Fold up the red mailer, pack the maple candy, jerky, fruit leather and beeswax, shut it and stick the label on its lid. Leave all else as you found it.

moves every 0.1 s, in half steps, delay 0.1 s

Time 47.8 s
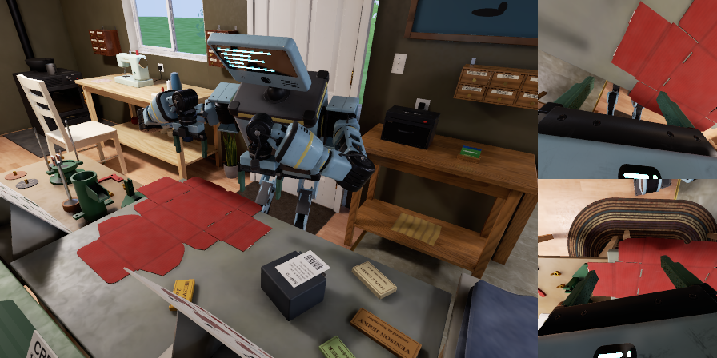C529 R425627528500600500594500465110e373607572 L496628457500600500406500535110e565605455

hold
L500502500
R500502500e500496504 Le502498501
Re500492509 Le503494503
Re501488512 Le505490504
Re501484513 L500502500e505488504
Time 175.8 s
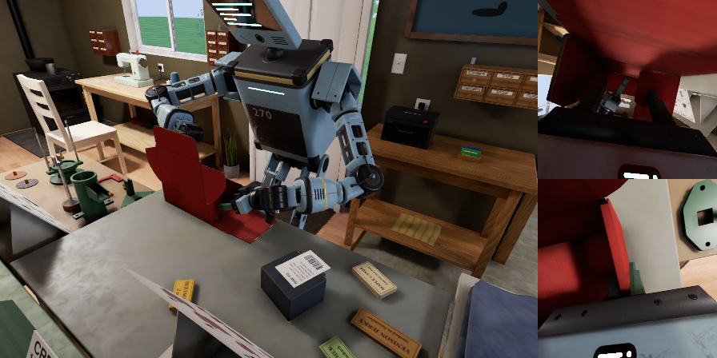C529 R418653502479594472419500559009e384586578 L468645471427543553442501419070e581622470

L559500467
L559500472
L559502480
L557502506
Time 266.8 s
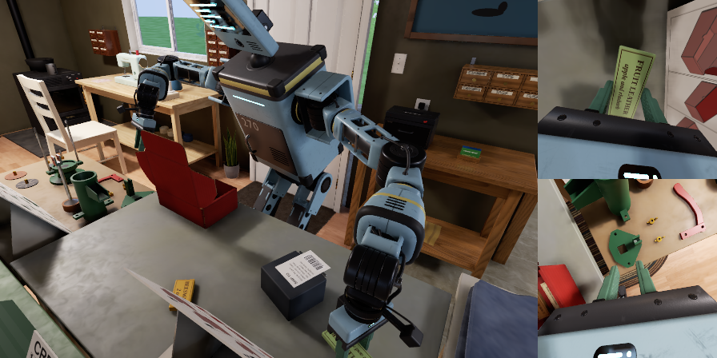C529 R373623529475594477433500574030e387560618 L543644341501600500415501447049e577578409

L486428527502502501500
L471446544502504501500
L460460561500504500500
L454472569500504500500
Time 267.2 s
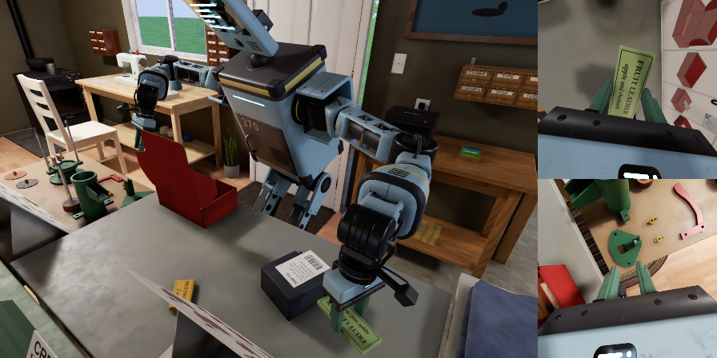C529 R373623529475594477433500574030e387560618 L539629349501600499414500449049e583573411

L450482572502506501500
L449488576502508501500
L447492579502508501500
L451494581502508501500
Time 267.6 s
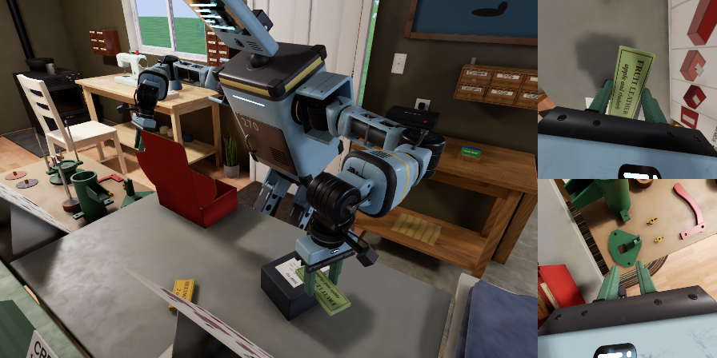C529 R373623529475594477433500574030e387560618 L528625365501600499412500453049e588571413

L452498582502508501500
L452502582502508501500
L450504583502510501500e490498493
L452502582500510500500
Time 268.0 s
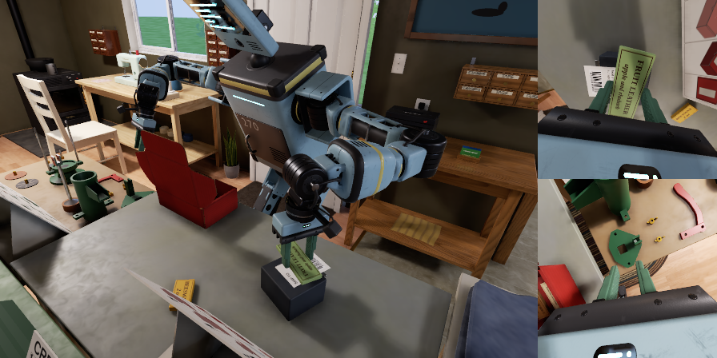C529 R373623529475594477433500574030e387560618 L517625383500600500409500459049e588571414

L452500582500508500500
L454502583503508499500
L455502581503510499500
L454500583500510500500
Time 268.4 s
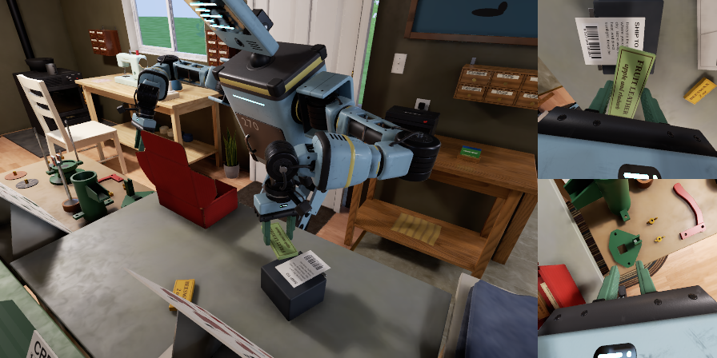C529 R373623529475594477433500574030e387559618 L507625401501600500406501465049e584572412

L455500585500512500500e458508481
L458502584502514501500
L458502584502518501500
L462504586500520500500
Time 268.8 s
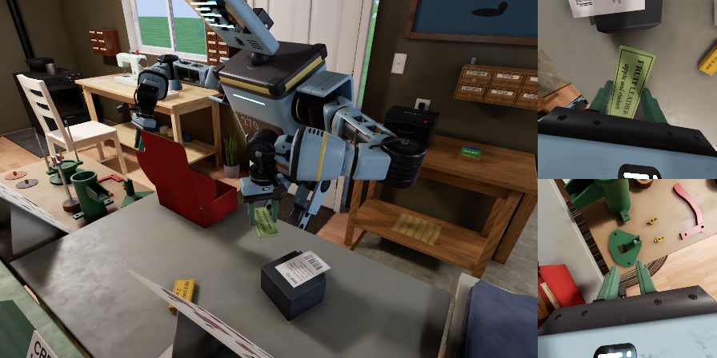C529 R373623529475594477433500574030e387559618 L497626420501600500403501475049e575574408

L463504587500522500500e432514481
L464504589502522501500
L464502591502522501500
L464500589500522500500
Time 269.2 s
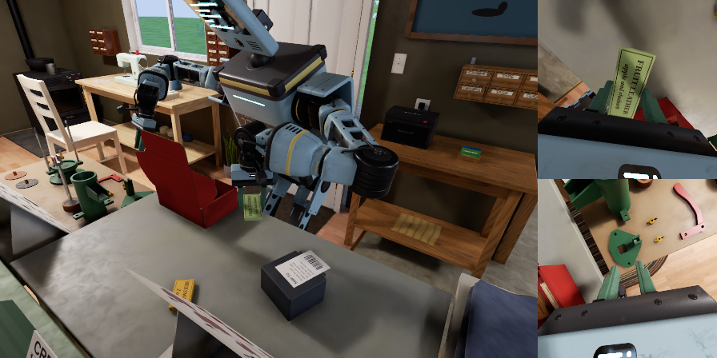C529 R373623529475594477433500574030e387559618 L489626439500600499400500491049e559578403

L463502587500524500500
L459502578502526501500
L452502568502528501500e398508512
L443502558500532500500
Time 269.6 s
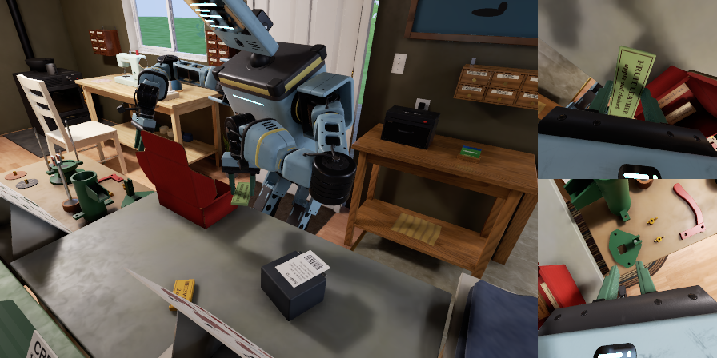C529 R373623529475594477433500574030e387559618 L481627457500600500401500510049e537583403

L438504551500536500500
L434504545500536500500
L431504541500536500500
L427510535502534501500
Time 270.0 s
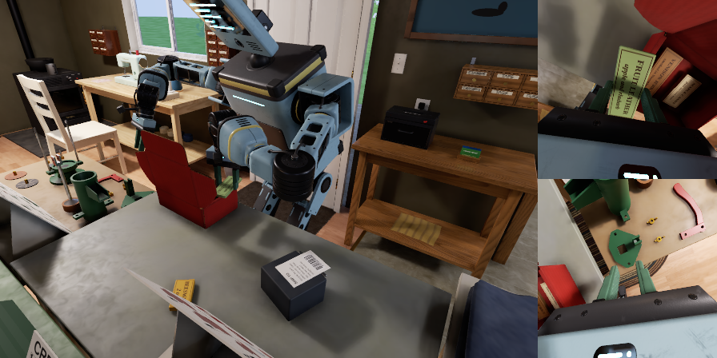C529 R373623529475594477433500574030e387560618 L467628468501600499407501536049e516584408

L427520526502530501500
L437538518499524502500
L451558511499516502500
L469574506501508503500e491530516
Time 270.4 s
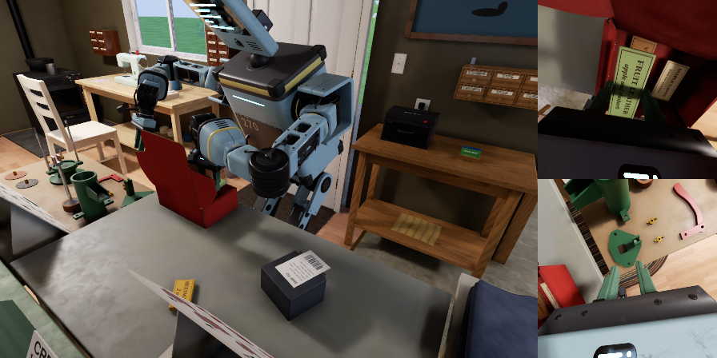C529 R373623529475594477433500574030e387560618 L452634474501600499417501555049e502586415

L484580502
L494568499500500500500
L500548500500500500500
L501522498
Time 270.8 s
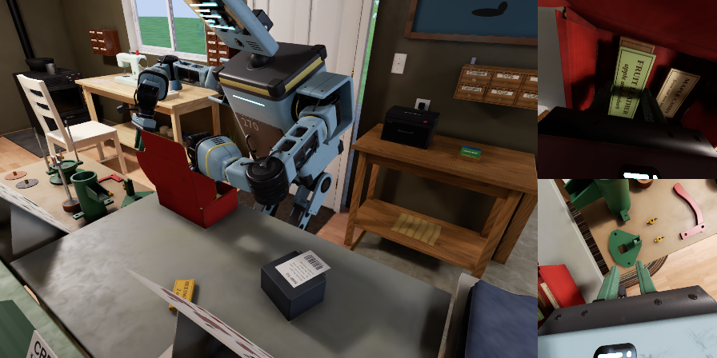C529 R373623529475594477433500574030e387559618 L449650474501600500418501557049e501594418

hold
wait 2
L500500500
L502502501
L502504501
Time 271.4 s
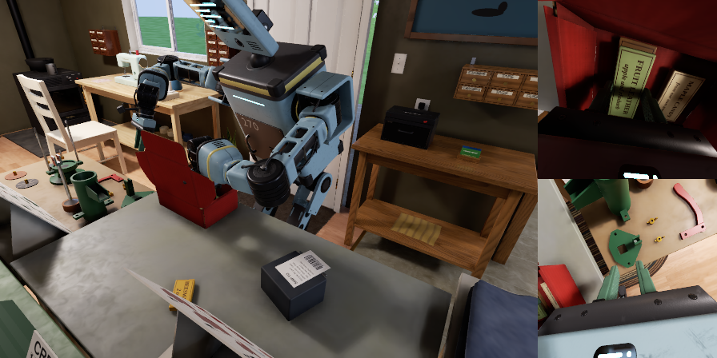C529 R373623529475594477433500574030e387559618 L449651474500600500418500557049e502595418

L503506499
L501506498
hold
hold
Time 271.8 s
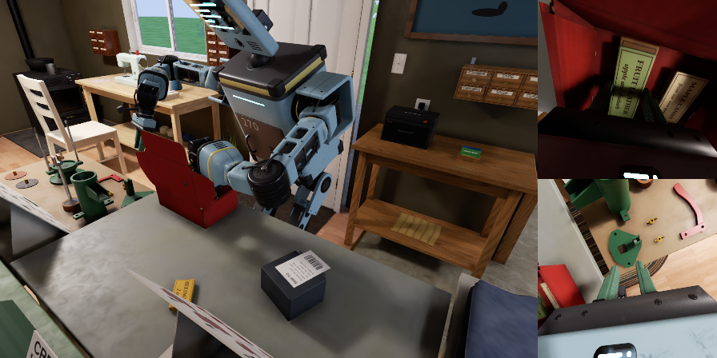C529 R373623529475594477433500574030e387559618 L449653474500600500418500557049e502596418

L500500500500500500519
hold
hold
hold
hold
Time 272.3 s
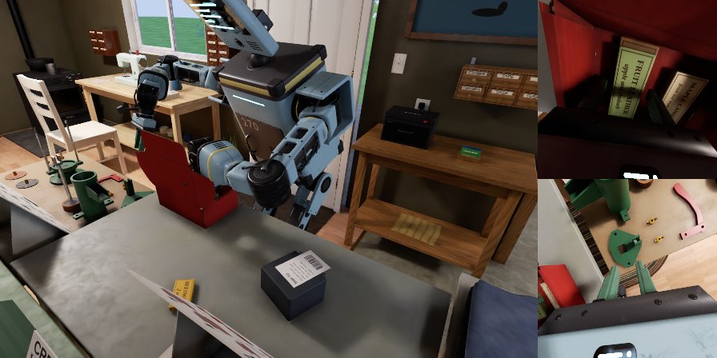C529 R373623529475594477433500574030e387559618 L449653474500600500418500557068e502596418

hold
L500496500
L500476500
L500452500
L502428501
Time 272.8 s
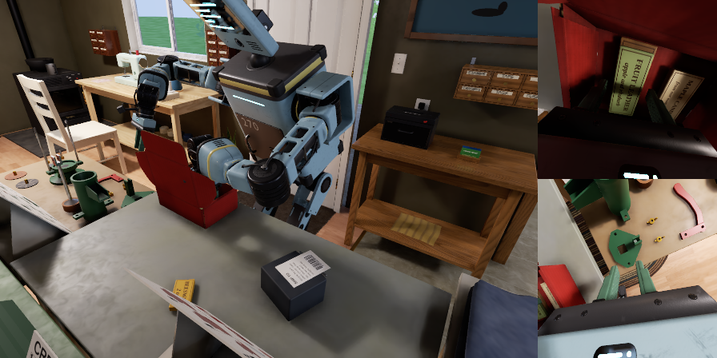C529 R373623529475594477433500574030e387559618 L449649474500600500418500557068e502595418

L504416502e489452491
L513422495500498500500
L525438489500496500500
L519464491
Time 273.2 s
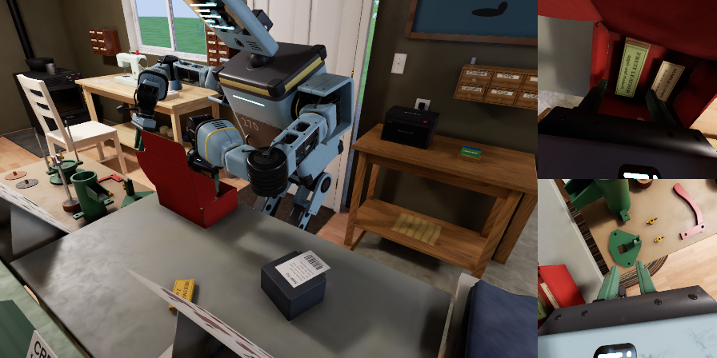C529 R373623530475594477433500574030e387559618 L451632473500600499417500556068e501586416

L506488496
hold
hold
hold
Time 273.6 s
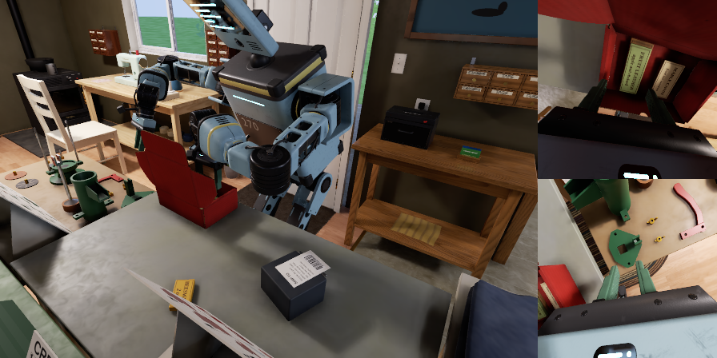C529 R373623529475594477433500574030e387559618 L453629473500600500417500556068e503584414

L535494485501494498500
L570486470501488498500
L581488462500486500500
L580492459500486500500
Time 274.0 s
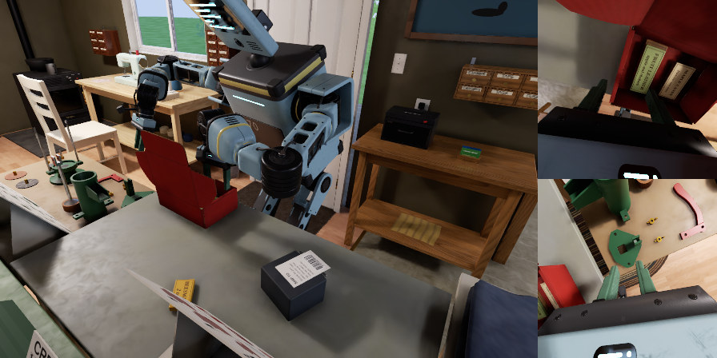C529 R373623529475594477433500574030e387559618 L463627468500600500414500551068e509584411

L575496450500482500500
L569500443500480500500e604488472
L566504435501480498500
L560504430499478497500
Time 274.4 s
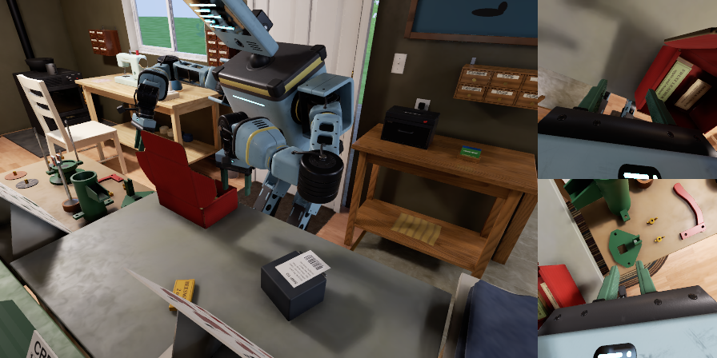C529 R373623529475594477433500574030e387560618 L479627457500600500408500538068e531582404

L545502424498478499500
L529502421500480500500
L507502416500480500500
L490500410500482500500
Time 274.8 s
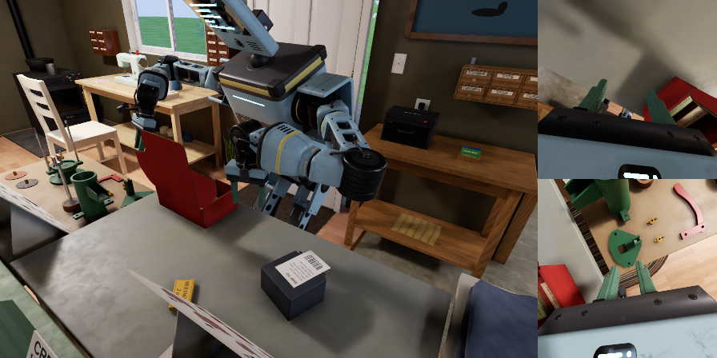C529 R373623529475594477433500574030e387560619 L487627440500600500403500523068e553580403

L480502408500484500500
L478502407498484499500e506490501
L474504412498484499500
L464506418500484500500
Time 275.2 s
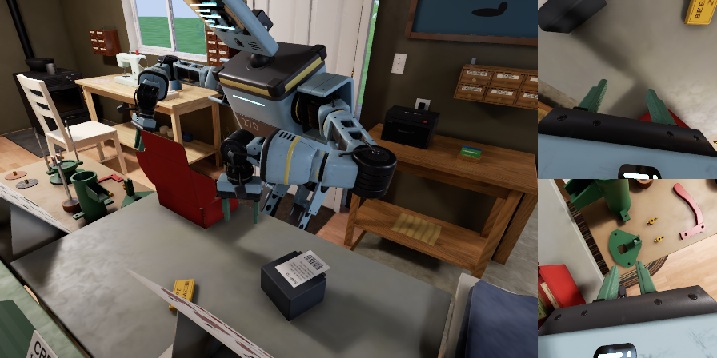C529 R373623529475594477433500574030e387559618 L483628419500600500401500510068e558578403

L451508428500486500500
L440508434497488501500
L432508437497490501500
L429506438498490499500e430498499
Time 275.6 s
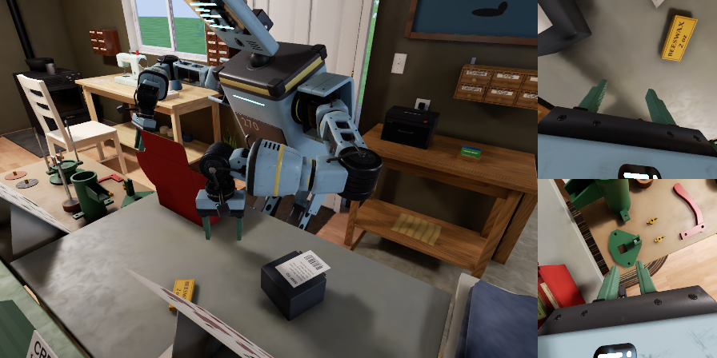C529 R373623529475594477433500574030e387559618 L472630404500600500400500500068e550579402

L430508440498492499500
L431514443497492501500
L439532451499492502500
L450542460
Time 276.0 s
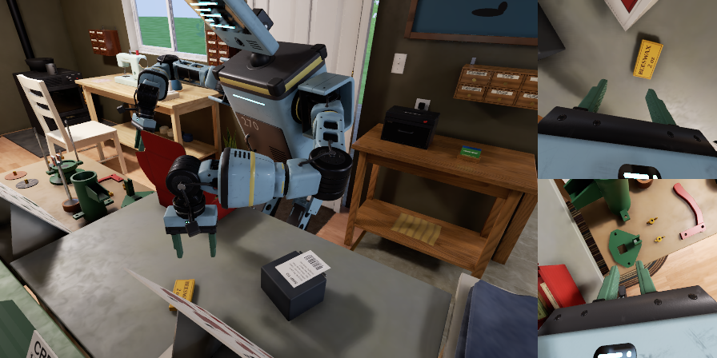C529 R373623529475594477433500574030e387559618 L457632390501600500400501493068e535580403

L466544474
L480536487497500501500
L491520496
L496506498
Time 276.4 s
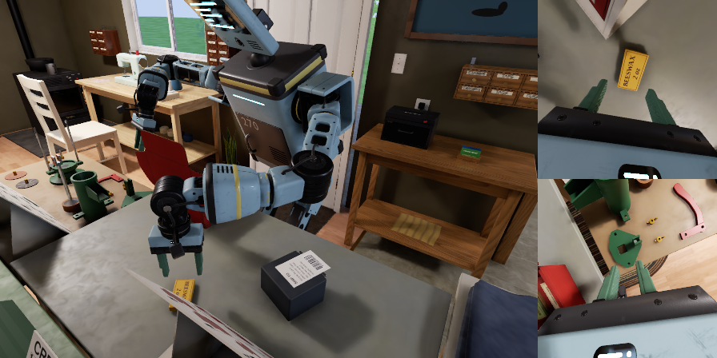C529 R373623529475594477433500574030e387559618 L451641385501600500400501492068e525583405

hold
hold
L499508497
L499518493
L497528492500498500500
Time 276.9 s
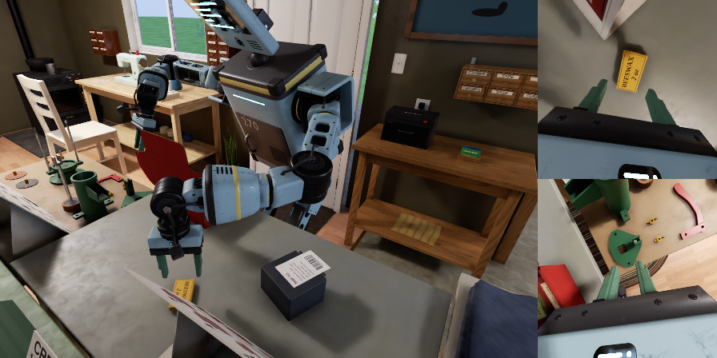C529 R373623529475594477433500574030e387559618 L451642385500600500400500492068e525584406

L497532492
L497532492
L499532493
L500534496e495508502
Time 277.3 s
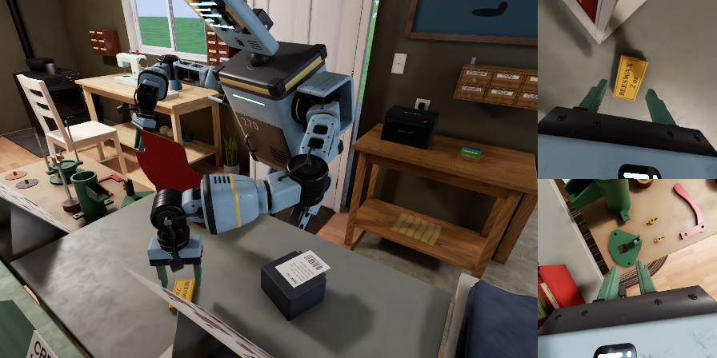C529 R373623529475594477433500574030e387559618 L450648383500600500400500491068e523587407

L502532496
L501524498
L502516501
L500508500
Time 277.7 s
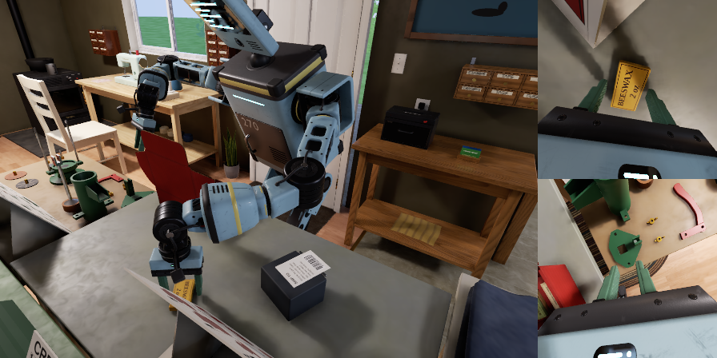C529 R373623529475594477433500574030e387559618 L450655382500600500400500491068e522589407

hold
hold
hold
L500500500500500500495
hold
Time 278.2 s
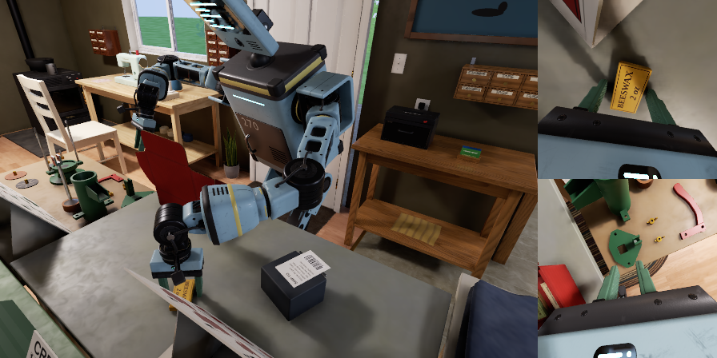C529 R373623529475594477433500574030e387559618 L450656382500600500400500491068e522590408

hold
L500500500500500500495
hold
L500500500500500500495
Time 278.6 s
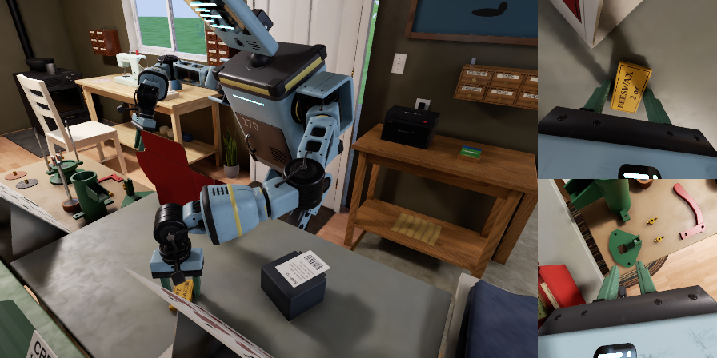C529 R373623529475594477433500574030e387559618 L450656382500600500400500491058e522590408

hold
L500500500500500500495
hold
L500500500500500500495
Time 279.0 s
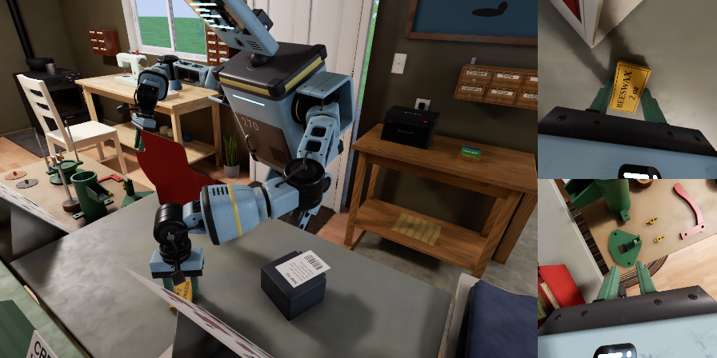C529 R373623529475594477433500574030e387559618 L450656382500600500400500491048e522590408

hold
L500500500500500500495
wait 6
L503474503
L509448510500502500500
L516430518500504500500
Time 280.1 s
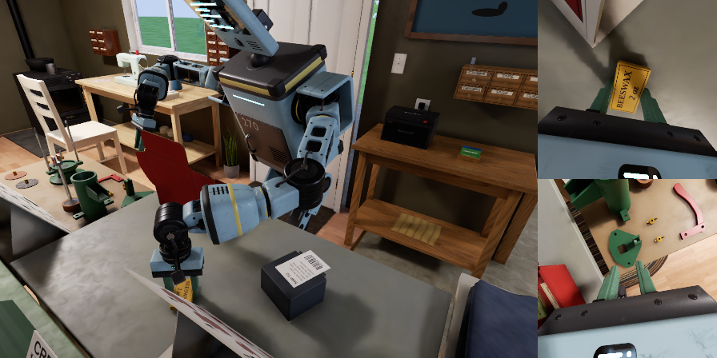C529 R373623529475594477433500574030e387559618 L450654383500600500400500491047e523589407

L526428525501506498500
L541438536501506498500e551472483
L553454548502506501500
L562470558502508501500
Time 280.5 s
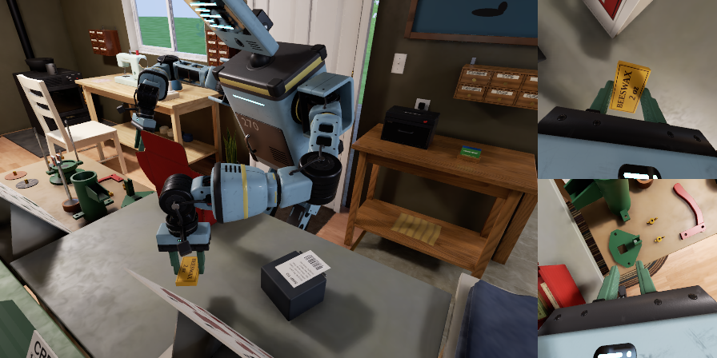C529 R373623529475594477433500574030e387559618 L456639388501600499400500495047e532583404

L565478564503508499500
L568484568501508498500
L566482567501508498500e565486501
L562482572503510499500
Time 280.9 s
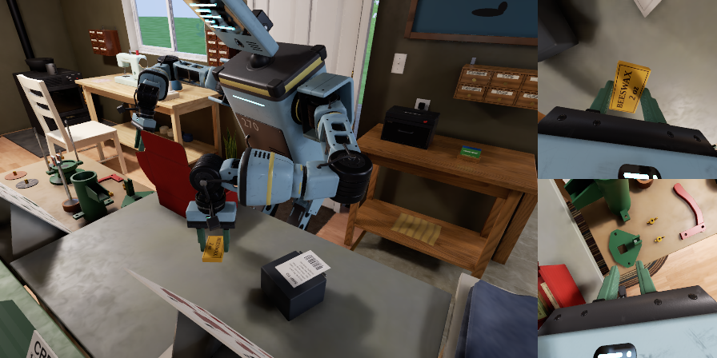C529 R373623529475594477433500574030e387560618 L470634402500600499400500501047e547581402

L555484577503512499500
L544488583501514498500
L533488592501516498500
L527488596503516499500
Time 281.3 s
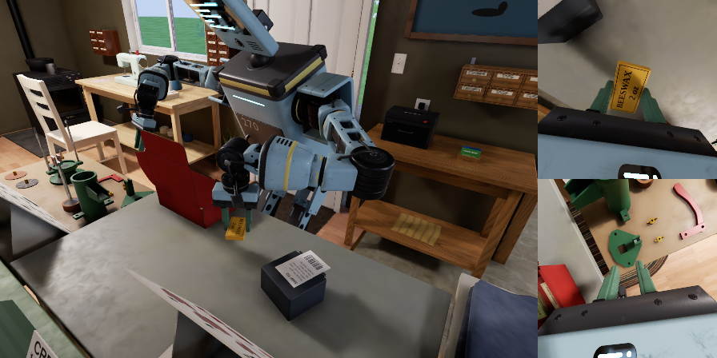C529 R373623529475594477433500574030e387559618 L482630418500600499400500509047e558579403

L521488595502518501500e488496497
L514492592502520501500
L502494589501520498500
L478496584501522498500
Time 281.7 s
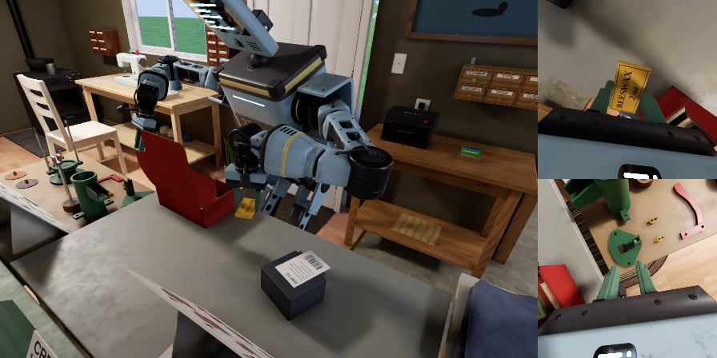C529 R373623529475594477433500574030e387560618 L487628439500600499403500523047e555579403

L456498579500524500500
L444500576502524501500
L438502571502524501500
L433504566500520500500e390506525
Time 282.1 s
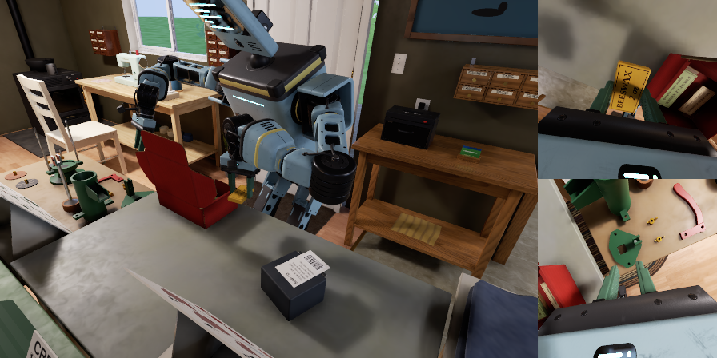C529 R373623529475594477433500574030e387560618 L479627457500600500408500540047e534583403

L428504562500516500500
L424504558500512500500
L420504556502510501500
L419502554501508503500
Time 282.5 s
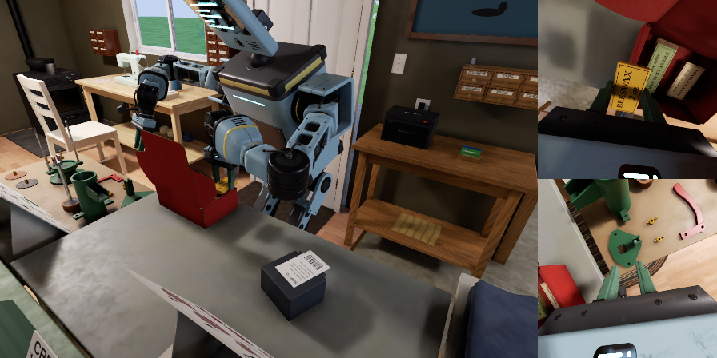C529 R373623529475594477433500574030e387559618 L464628470501600499414501551047e510584410

L420502552499508502500
L421506550499506502500
L421512548502504501500e434498554
L431530541
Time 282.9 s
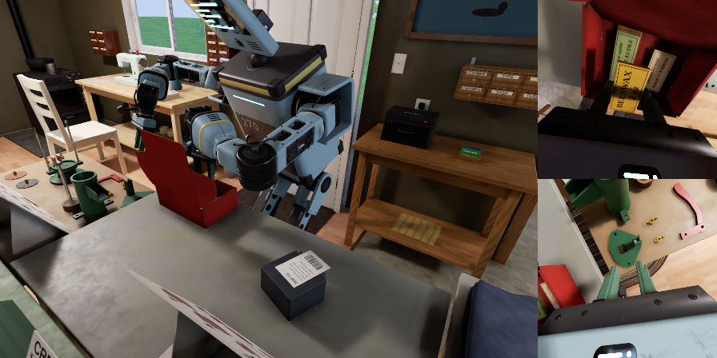C529 R373623529475594477433500574030e387559618 L446629482501600499417501556047e492585422

L444548532499502502500
L465568519
L482578507
L496568500
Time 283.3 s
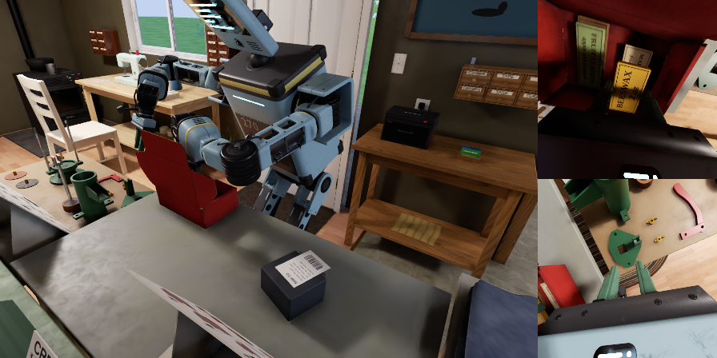C529 R373623530475594477433500574030e387559618 L434639490501600499418501557047e484589432

L500546500
L503522499
hold
L500500500
